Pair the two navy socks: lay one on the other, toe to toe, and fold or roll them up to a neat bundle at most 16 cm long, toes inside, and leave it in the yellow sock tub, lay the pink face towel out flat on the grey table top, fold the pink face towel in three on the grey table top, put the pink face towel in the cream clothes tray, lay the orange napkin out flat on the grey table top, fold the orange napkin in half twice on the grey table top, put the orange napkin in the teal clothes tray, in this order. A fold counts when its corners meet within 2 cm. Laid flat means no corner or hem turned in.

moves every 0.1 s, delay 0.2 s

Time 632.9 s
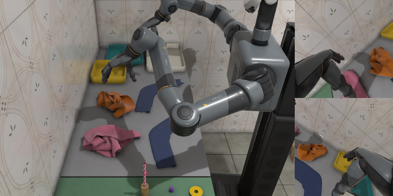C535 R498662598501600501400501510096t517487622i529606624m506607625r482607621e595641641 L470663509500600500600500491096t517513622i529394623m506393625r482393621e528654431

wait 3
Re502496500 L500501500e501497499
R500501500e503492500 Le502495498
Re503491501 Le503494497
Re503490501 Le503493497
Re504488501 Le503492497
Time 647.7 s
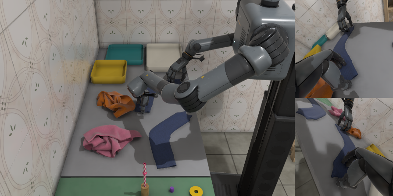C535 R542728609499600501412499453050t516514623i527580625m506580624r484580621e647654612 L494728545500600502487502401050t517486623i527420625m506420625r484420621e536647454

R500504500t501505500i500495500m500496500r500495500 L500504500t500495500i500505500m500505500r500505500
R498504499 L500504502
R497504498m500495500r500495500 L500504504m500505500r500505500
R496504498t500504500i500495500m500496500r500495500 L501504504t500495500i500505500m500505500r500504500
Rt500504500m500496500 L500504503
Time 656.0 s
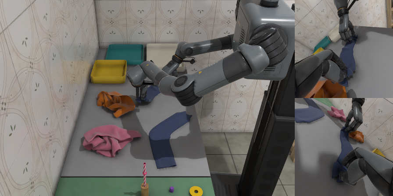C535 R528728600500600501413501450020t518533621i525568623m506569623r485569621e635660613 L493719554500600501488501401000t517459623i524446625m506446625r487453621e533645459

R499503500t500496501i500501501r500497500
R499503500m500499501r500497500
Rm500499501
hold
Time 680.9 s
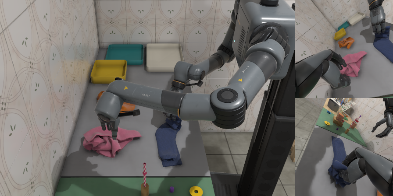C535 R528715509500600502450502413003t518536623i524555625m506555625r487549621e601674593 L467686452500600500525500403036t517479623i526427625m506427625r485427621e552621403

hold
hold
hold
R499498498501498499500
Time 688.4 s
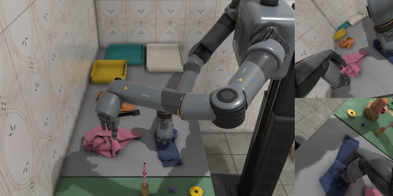C535 R521725485503586550493551414002t518536623i524555625m506555625r487548621e560661560 L467686452500600500525500403036t517479623i526427625m506427625r485427621e552621403

hold
R500498496500499499500t502527488i499484493m500492496r500501501e493495498
R500495492t500512495i500496497m500502498r499509501
R499488494496501500500t499492500i501512500m500511499r498519502e491493507
R500482499492504501500t498482501i502516500m500515500r498521500
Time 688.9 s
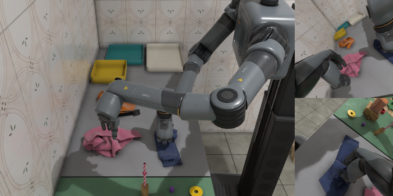C535 R520724484503586550494551414003t518536623i524555625m506555625r487549621e559659559 L467686452500600500525500403036t517479623i526427625m506427625r485427621e552621403

R501482504489505502500t499478501i502520500m500515500r498519499
R502486508488505502500t499485501i501513501m500513501
R502491511488506502500t500495500i501506500m500507500
R501496513488508503500i500501500
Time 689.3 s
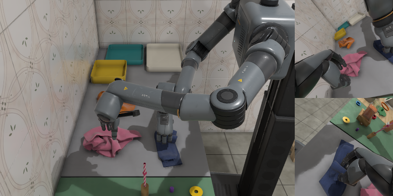C535 R521718483504592539488539409037t517519624i526574624m506571624r485572621e559661569 L467686452500600500525500403036t517479623i526427625m506427625r485427621e552621403

R502498516489508503500i500499500r500501500
R504498520489508503500
R504498523488507503500
R505499526488507503500
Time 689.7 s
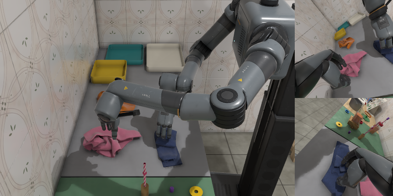C535 R521716489503598522477522405043t517517624i526577625m506576624r485576621e568666582 L467686452500600500525500403036t517479623i526427625m506427625r485427621e552621403

R506499530489508503500
R506499531490508503500
R504500526491506503500
R503500518494504502500
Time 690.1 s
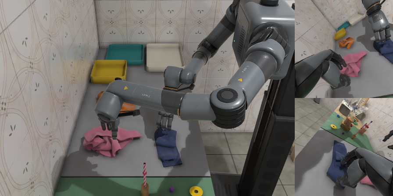C535 R524715502500600502464502407043t517517624i526576625m506576624r485576621e582668597 L467686452500600500525500403036t517479623i526427625m506427625r485427621e552621403

R501500509497502501500
R500500503
hold
hold
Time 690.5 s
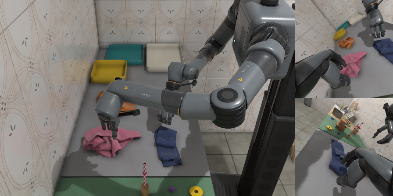C535 R524715506497600496460495408043t517517624i526576625m506576624r485576621e588668602 L467686452500600500525500403036t517479623i526427625m506427625r485427621e552621403

R500500500
hold
Re497503502 L500499500e501502498
R500499500e496507502 L500499500e501505497
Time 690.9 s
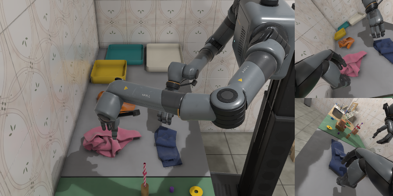C535 R524715506497600496461496408043t517517624i526576625m506576624r485576621e588668602 L467686452500600500525500403036t517479623i526427625m506427625r485427621e552621403

R500499500e497511502 Le502507497
Re496513502 Le501508497
Re496515502 L500499500e501510497
Re495516502 Le501511497
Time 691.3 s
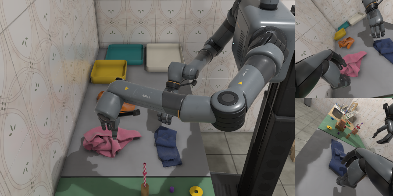C535 R524715506497600496461496408043t517517624i526576625m506576624r485576621e586672603 L467686452500600500525500403036t517479623i526427625m506427625r485427621e553624402

Re494517502 Le501511497
Re494518501 Le501512497
Re494517501 Le501513498
Re494516501 Le501512498
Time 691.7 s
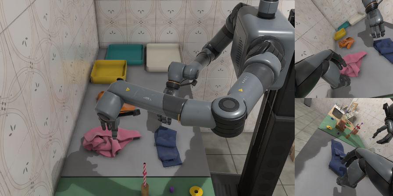C535 R524715506497600496461496408043t517517624i526576625m506576624r485576621e584679604 L467686452500600500525500403036t517479623i526427625m506427625r485427621e553629401

R500500500e494515500 Le501511498
Re494514500 L500500500e501510499
Re495512500 Le500509499
Re496509500 L500500500e500507499
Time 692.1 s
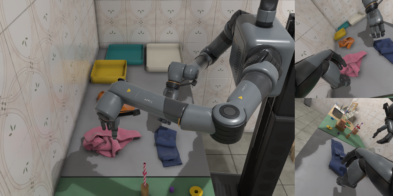C535 R524715506497600496461496408043t517517624i526576625m506576624r485576621e582686604 L467686452500600500525500403036t517479623i526427625m506427625r485427621e553634400

R500501500
hold
hold
hold
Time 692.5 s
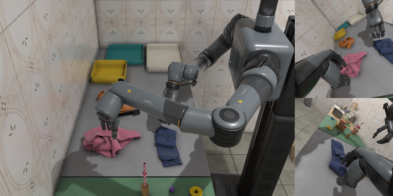C535 R524715506497600496461496408043t517517624i526576625m506576624r485576621e581688604 L467686452500600500525500403036t517479623i526427625m506427625r485427621e553635400

R500503497499501500500t500501500i500498500r500499500
R499506495498502501500i500499500r500496500 L500501500
R498509494497503502500t500508499i500496499m500499500
R498511495496503502500t500502500i500497500r500498500
R499513495496503501500t500503500i500498500r500499500
